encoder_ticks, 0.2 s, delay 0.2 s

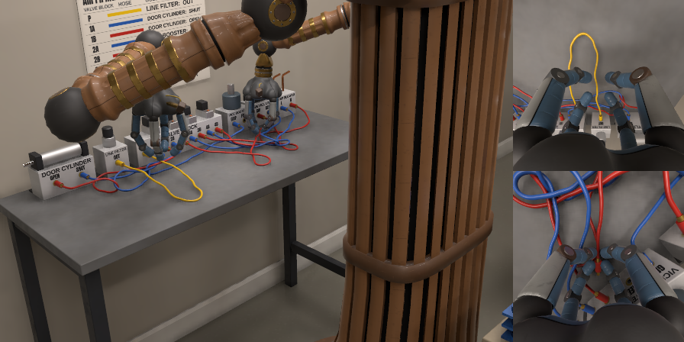R joints 48 77 -108 85 85 -67 42, 715 -271 24, -2 15 -99, 100 -7 -3, 18, tips 0 -18 179, 18 0 179, 0 20 178, -21 -1 178. L joints 61 66 -95 123 67 -98 17, 550 235 139, 0 0 -100, -71 70 0, 42, tips 0 31 179, 30 0 179, 0 -31 179, -31 0 179. Torso joints 384. Base. Camera -836 1109 766, 69 -60 -40, -67 -74 -4
2595,2919,822,3013,3018,1284,2527,18,0,-18,179,18,0,179,0,20,178,-21,-1,178,2741,2803,964,3446,2810,929,2237,42,0,31,179,30,0,179,0,-31,179,-31,0,179,384,0,0,2048

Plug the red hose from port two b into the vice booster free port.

2587,2914,824,2996,3029,1279,2513,13,0,-9,179,10,0,178,0,23,179,-24,0,179,2740,2804,965,3445,2811,929,2236,42,0,31,179,30,0,179,0,-31,179,-31,0,179,383,0,0,2048
